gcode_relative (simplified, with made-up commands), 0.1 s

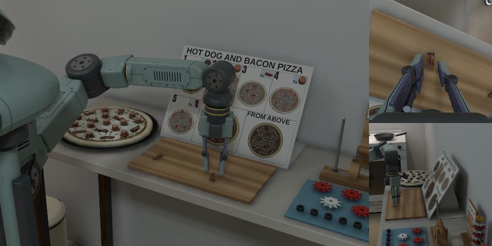R 618 -332 55, 0 0 -100, -33 94 0, 27. Camera -501 -775 711, 82 39 -41, 44 -90 3

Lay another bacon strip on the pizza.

G91 G1 X-1.0 Y0.8 Z-7.0
